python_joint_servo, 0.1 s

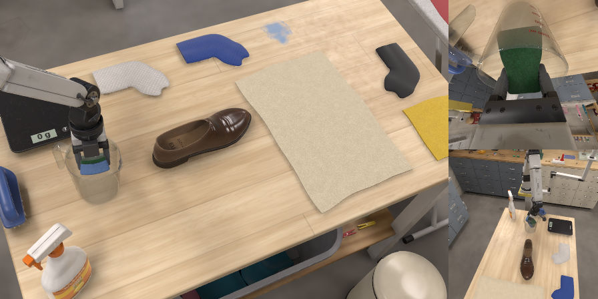R joints -21 28 114 -17 47 134, 481 101 131, -5 -25 -97, 98 -18 0, 48. Camera 395 -514 1165, 30 44 -85, 90 -42 10
arm.servo_j([-0.371, 0.488, 1.989, -0.293, 0.824, 2.336])
arm.gripper.move(0.048)

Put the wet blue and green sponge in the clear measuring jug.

arm.servo_j([-0.371, 0.565, 1.991, -0.317, 0.745, 2.368])
arm.gripper.move(0.046)
